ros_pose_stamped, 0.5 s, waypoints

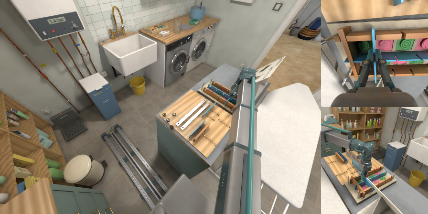R 845 306 925, 0 0 -100, 3 100 0, 4. Base. Camera 6 225 1613, 42 45 -79, 73 -68 0
pose: {position: {x: 0.8451, y: 0.3057, z: 0.9252}, orientation: {x: -0.017, y: -1.000, z: -0.001, w: 0.002}}
gripper: {position: 0.0038}
base: {forward: 0.0000, left: 0.0000, turn_left: 0.000}

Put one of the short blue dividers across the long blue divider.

pose: {position: {x: 0.8451, y: 0.3057, z: 0.9085}, orientation: {x: -0.017, y: -1.000, z: -0.001, w: 0.002}}
gripper: {position: 0.0000}
base: {forward: 0.0000, left: -0.0007, turn_left: 0.000}
